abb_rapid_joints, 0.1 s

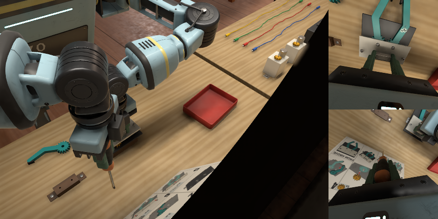R joints 130 13 -96 76 -76 91 -162, 551 -38 249, 0 0 -100, -71 71 0, 29. L joints 108 26 -99 118 -102 82 -81, 383 67 64, 0 0 -100, -10 99 0, 39. Torso joints 415. Base. Camera 838 -115 688, -53 42 -74, 60 80 2
T_ROB_R: MoveAbsJ [129.8,12.8,-95.7,76.0,-76.3,91.0,-162.5], vmax, fine, tool0;
T_ROB_R: g_MoveTo 28.8;
T_ROB_L: MoveAbsJ [107.7,26.1,-99.1,117.5,-102.3,82.3,-81.3], vmax, fine, tool0;
T_ROB_L: g_MoveTo 38.9;
Set_torso [415.2];
Set_base [0.0,0.0,0.0];

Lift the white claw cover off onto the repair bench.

T_ROB_R: g_MoveTo 0.0;
T_ROB_L: MoveAbsJ [107.9,26.0,-98.9,117.6,-102.1,82.5,-81.2], vmax, fine, tool0;
T_ROB_L: g_MoveTo 29.5;
